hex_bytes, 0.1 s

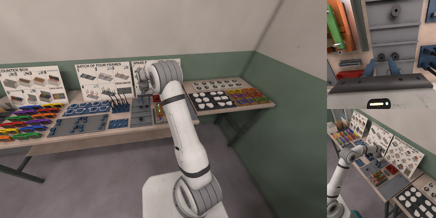R -134 562 643, 0 100 -1, -99 0 -15, 38. Base. Camera 616, 0 70 71, 100 0 0

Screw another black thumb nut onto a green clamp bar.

7FE800829800800800A70800800800
